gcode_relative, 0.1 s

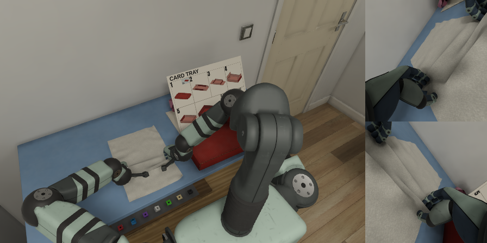R 512 -46 11, 4 0 -100, 100 1 4, 18, tips 14 29 102, 18 58 104, 3 62 104, -11 58 102. L 523 155 12, 4 -1 -100, -100 9 -4, 32, tips 13 -21 103, 18 -66 105, 4 -65 105, -11 -64 102. Base. Camera -87 206 911, 62 -33 -71, -47 -88 0

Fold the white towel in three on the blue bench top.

T1 G91 G1 X-0.4 Y0.0 Z0.3 A0.0 B0.0 C0.0 S33.1
T1 M100 (thumb) 0.0 -3.1 0.1
T1 M100 (index) 0.0 2.1 0.1
T1 M100 (ring) 0.0 1.7 0.0
T2 G91 G1 X-0.4 Y0.0 Z0.3 A0.0 B0.0 C0.0 S28.0
T2 M100 (thumb) 1.0 -8.9 -1.8
T2 M100 (index) 0.0 4.4 -1.0
T2 M100 (middle) 0.0 2.5 -1.7
